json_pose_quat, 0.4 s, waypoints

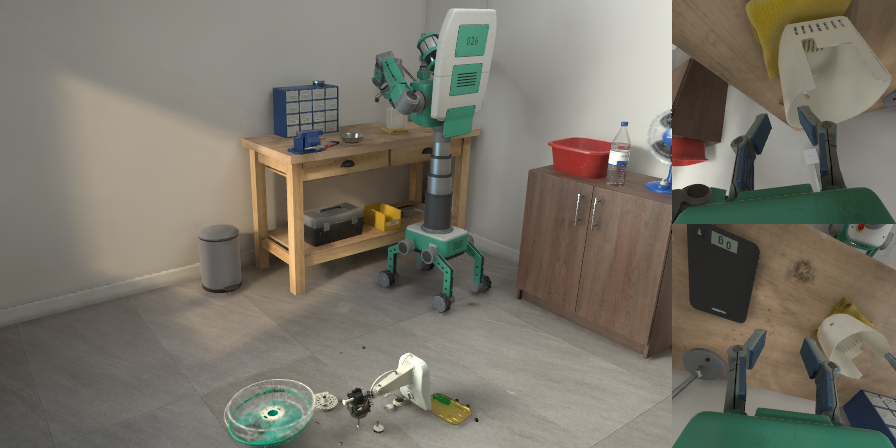R 497 -403 1134, 0 0 -100, -1 100 0, 45. L 505 -157 1055, -21 -53 -82, 93 -37 1, 36. Base. Camera -2069 2633 1594, 71 -62 -33, -66 -75 0
{"right": {"position": [0.497, -0.403, 1.134], "rotation": [0.001, -0.003, 1.000, -0.001], "gripper": 0.045}, "left": {"position": [0.505, -0.157, 1.055], "rotation": [0.172, 0.790, 0.534, -0.247], "gripper": 0.036}, "base": [0.000, 0.000, 0.000]}

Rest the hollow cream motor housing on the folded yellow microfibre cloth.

{"left": {"position": [0.510, -0.107, 1.103], "rotation": [0.170, 0.790, 0.534, -0.248]}}
